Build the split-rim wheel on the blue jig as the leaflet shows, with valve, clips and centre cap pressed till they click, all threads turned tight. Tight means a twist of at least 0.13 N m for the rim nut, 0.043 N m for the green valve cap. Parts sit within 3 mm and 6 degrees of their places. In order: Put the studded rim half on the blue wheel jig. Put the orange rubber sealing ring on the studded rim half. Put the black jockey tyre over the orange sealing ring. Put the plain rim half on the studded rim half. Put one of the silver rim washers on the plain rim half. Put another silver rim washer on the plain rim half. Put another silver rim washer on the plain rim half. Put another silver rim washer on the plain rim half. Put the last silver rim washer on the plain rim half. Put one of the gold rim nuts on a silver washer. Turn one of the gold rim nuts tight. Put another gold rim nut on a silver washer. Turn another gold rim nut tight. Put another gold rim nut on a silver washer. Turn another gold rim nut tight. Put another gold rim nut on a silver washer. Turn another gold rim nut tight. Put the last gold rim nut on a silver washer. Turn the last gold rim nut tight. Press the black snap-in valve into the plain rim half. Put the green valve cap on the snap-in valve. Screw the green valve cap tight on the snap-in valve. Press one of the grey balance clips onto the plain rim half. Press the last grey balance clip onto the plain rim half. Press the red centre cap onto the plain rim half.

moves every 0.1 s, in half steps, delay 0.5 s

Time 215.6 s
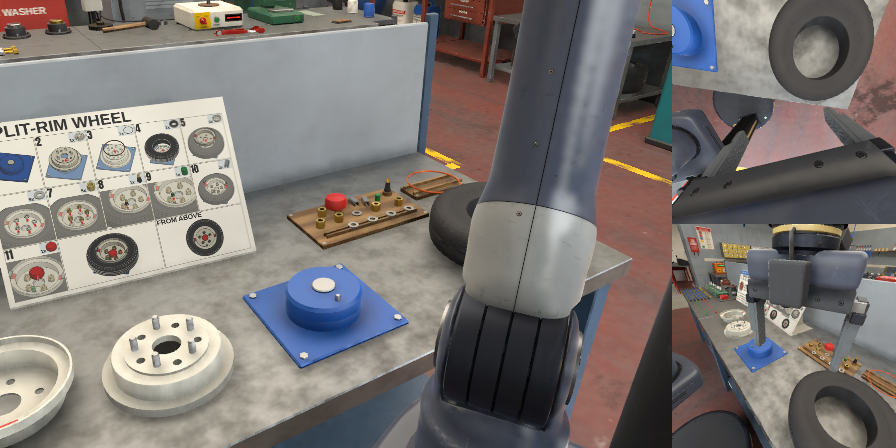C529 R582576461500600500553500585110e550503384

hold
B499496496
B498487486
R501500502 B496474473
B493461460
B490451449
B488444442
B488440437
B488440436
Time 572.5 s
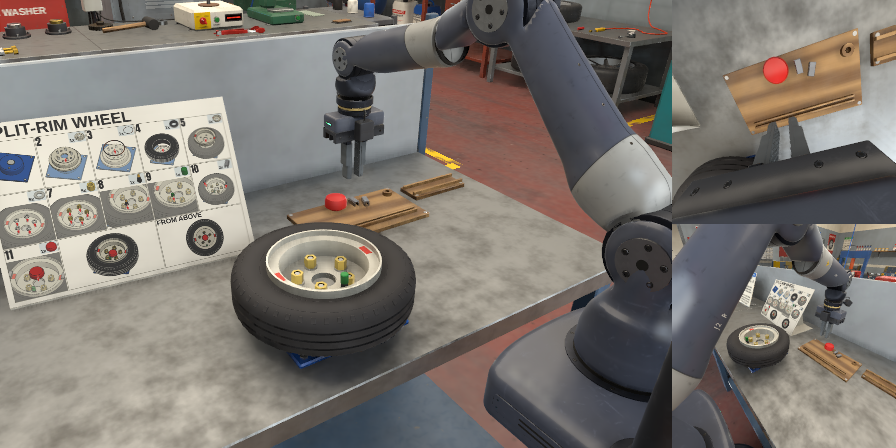C529 R507618517501600499584500554016e557528454

R504540515
R504522505
hold
hold
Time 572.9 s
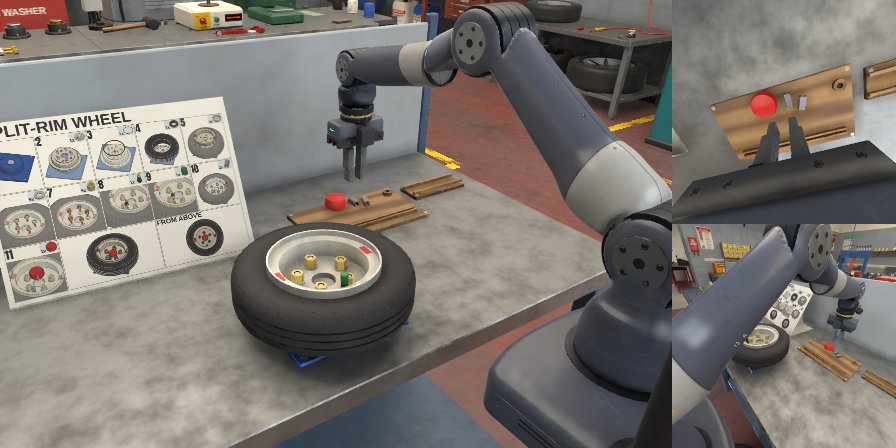C529 R508627532500600500583500555016e555541465

hold
hold
hold
R500498497
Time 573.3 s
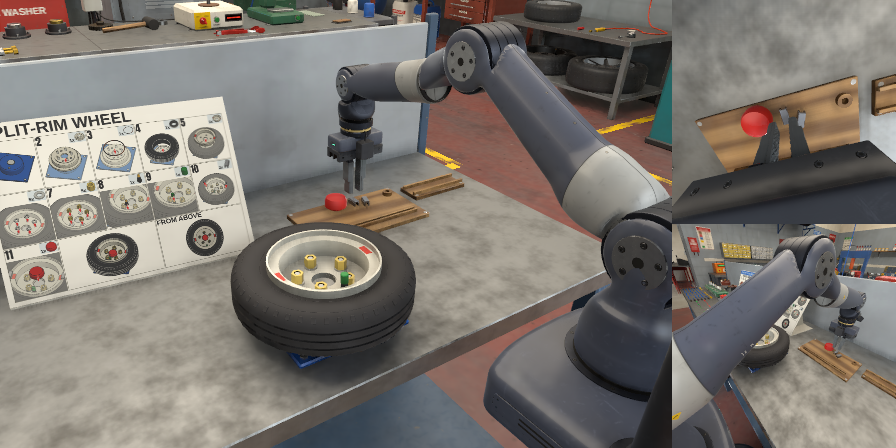C529 R508635535500600499583500556016e553548469

hold
hold
hold
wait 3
R498506504500496500500
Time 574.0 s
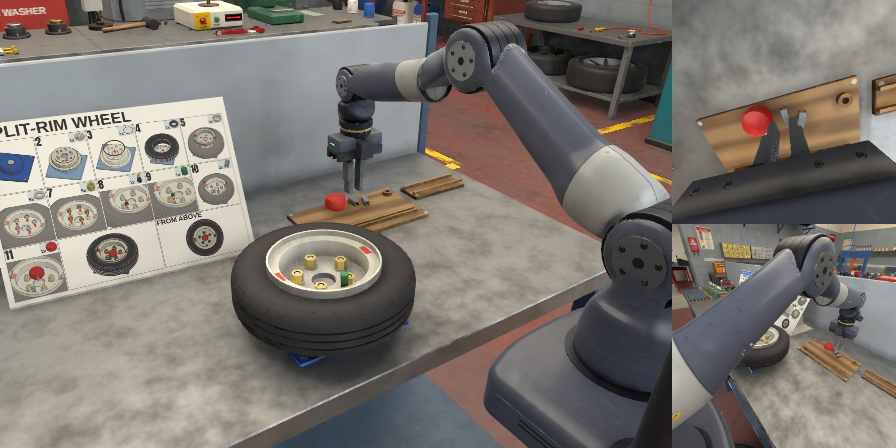C529 R508634535500600500583500556016e553548469

R496514508500492500500
R498520507
R500522503
R502514499
hold
R502498499
hold
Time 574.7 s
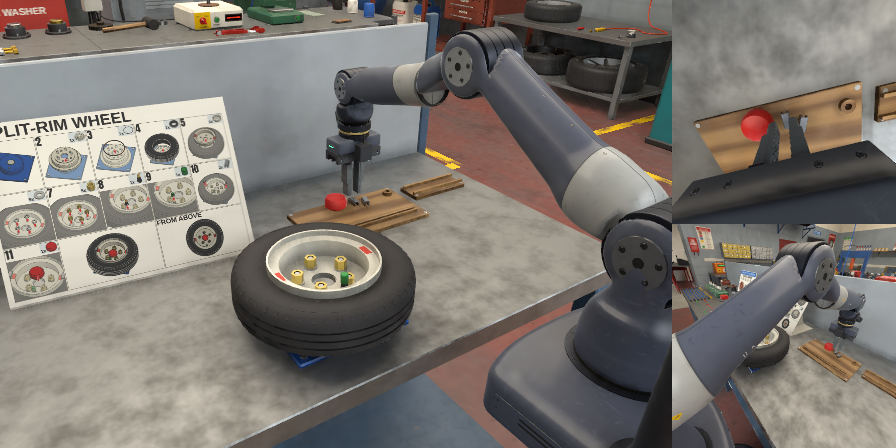C529 R507637536500600499581500559016e553550470

hold
hold
hold
hold
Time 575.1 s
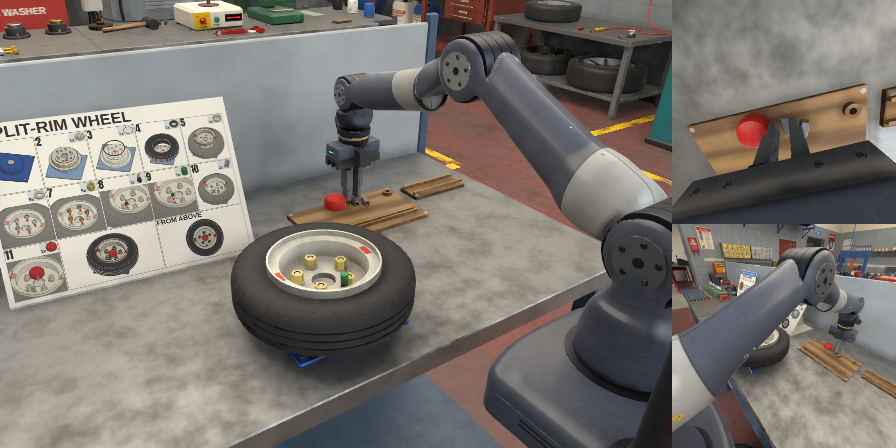C529 R507639536500600499581500559016e552552470

R502498503
R503498508
R505498506
hold
R502498499
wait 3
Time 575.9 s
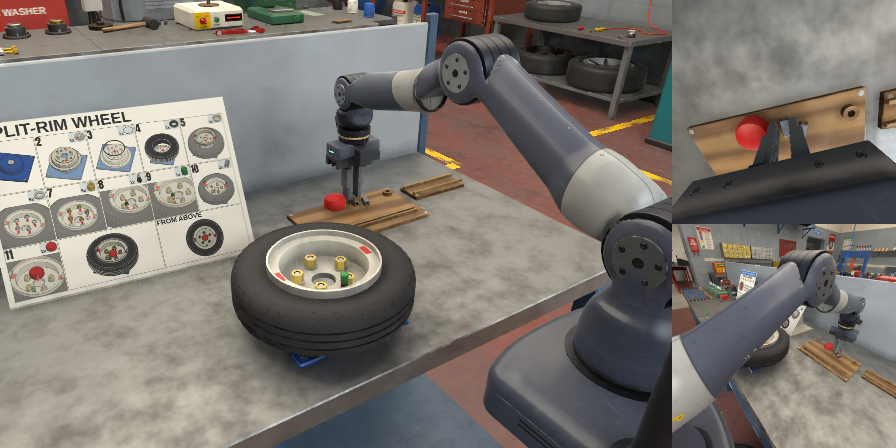C529 R507639537500600499581500559016e552553471

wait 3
R500500497
R500504497
R502510499
R502512499
R503512500
hold
hold
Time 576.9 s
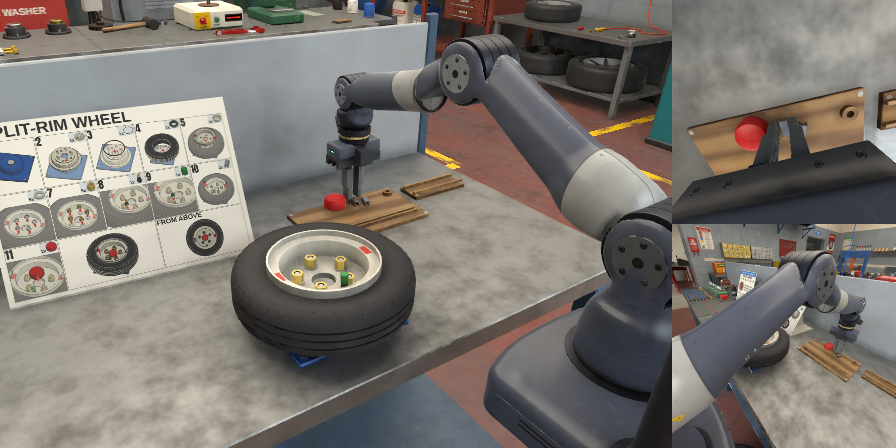C529 R507639537500600499581500559016e552553471

R502498499501500502484
hold
hold
hold
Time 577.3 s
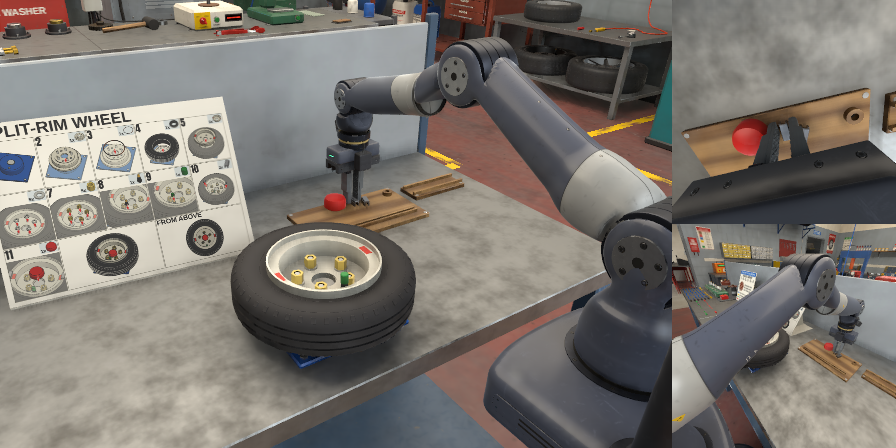C529 R507642537500600499581500559016e552554471

hold
hold
R502470499
R502440496
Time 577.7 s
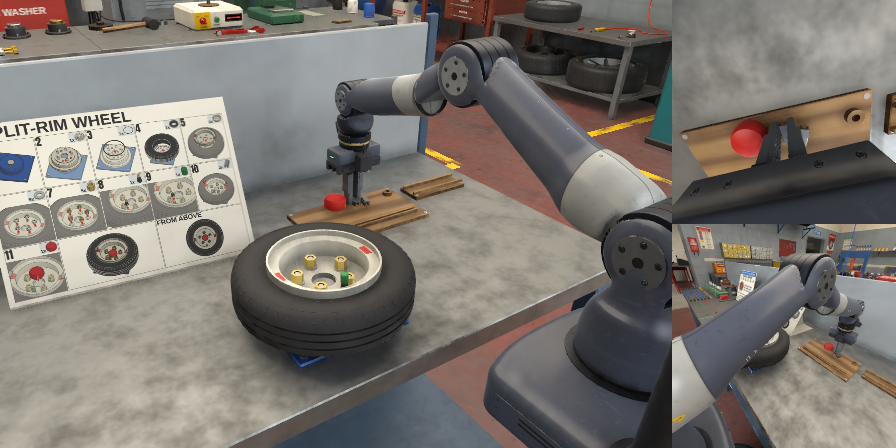C529 R507642537500600500581500559012e552554471

R496416481
R488410461
R481418439
R477434422499502498500
R472450406
R472460396500502500500
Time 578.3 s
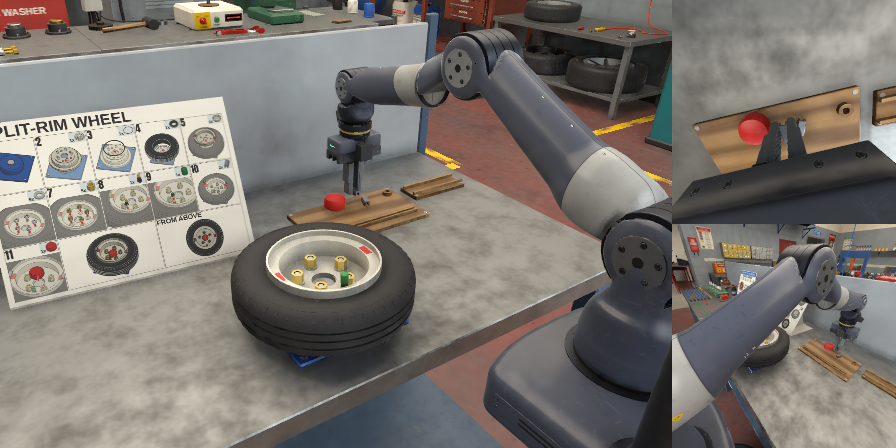C529 R507634537500600500581500559011e553551470

R471468392500502500500
R471472392
R472482391
R475488391498502501500
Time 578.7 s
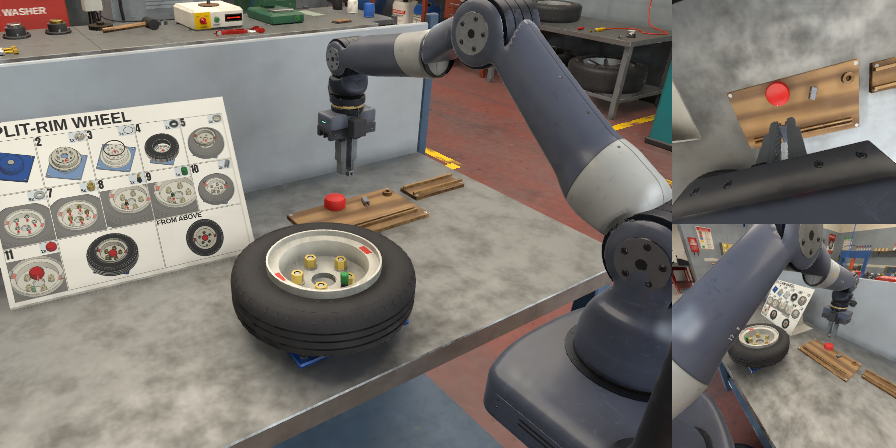C529 R501617520500600500581500558011e553533457

R475490394
R473490395500502500500
R470492395
R468494394498502501500
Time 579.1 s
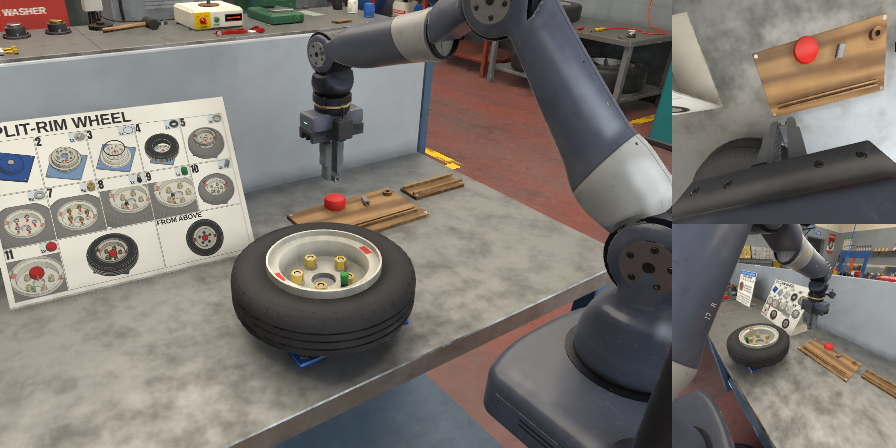C529 R495612499500600501582499557011e553524446

R473498398
R476498398500502500500
R476498402500502500500
R476500408498502501500
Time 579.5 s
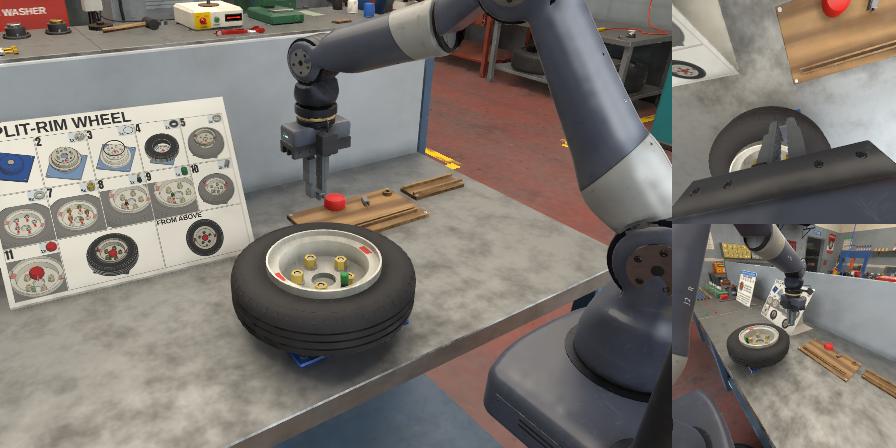C529 R489610476500600501583499556011e553517434

R476506412
R479510418
R483514438500502500500
R490516460
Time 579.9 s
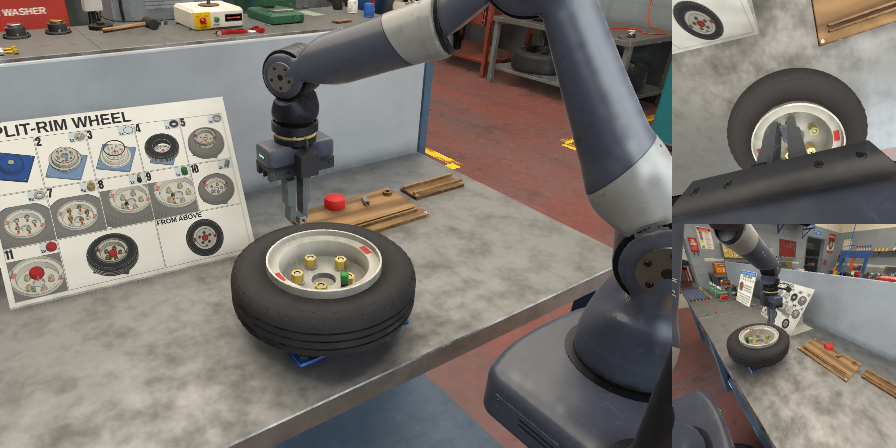C529 R482610453500600501584499555011e552514423

R497510482
hold
hold
hold
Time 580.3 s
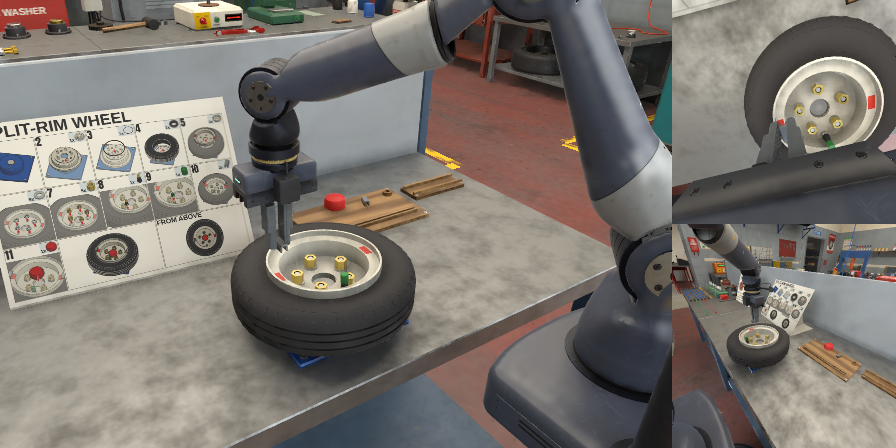C529 R477611435500600501584500554011e550513416

hold
hold
R502500503
hold
hold
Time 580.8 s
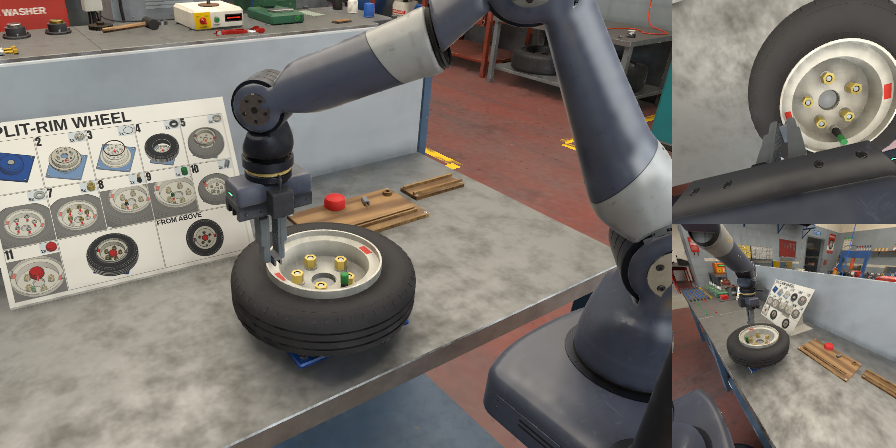C529 R475613431500600500585500553011e548514414

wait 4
R502508499
R502518499
R502522499
R500520500
hold
R503502500
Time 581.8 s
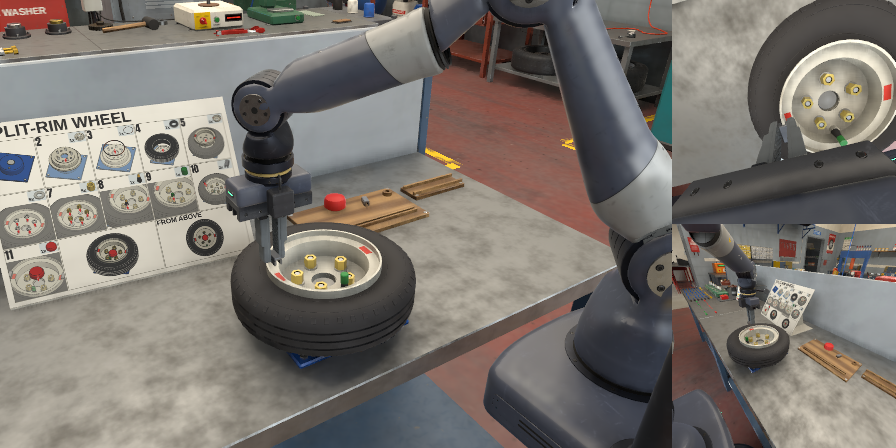C529 R475614432500600500585500553011e548514414

hold
hold
hold
hold
